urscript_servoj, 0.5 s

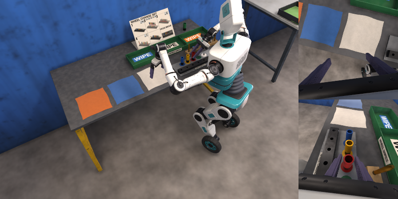R joints 107 60 -112 137 -104 35 21, 388 -55 879, 31 63 -71, 90 -44 0, 46. L joints 120 76 -88 105 -80 108 -149, 414 410 1019, 21 0 -98, 0 -100 0, 128. Torso joints 254. Base. Camera -493 1416 2264, 47 -46 -76, -76 -64 -8
servoj([1.8623, 1.0392, -1.9573, 2.3950, -1.8223, 0.6162, 0.3622]) # right
rq_move(163) # right
servoj([2.1004, 1.3280, -1.5391, 1.8318, -1.4007, 1.8808, -2.6082]) # left
rq_move(0) # left
set_torso([0.254])
set_base([0.000, 0.000, 0.0000])

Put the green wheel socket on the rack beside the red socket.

servoj([1.9435, 1.0675, -1.8933, 2.4024, -1.6455, 0.6805, 0.2889]) # right
set_base([0.000, 0.000, -0.0001])
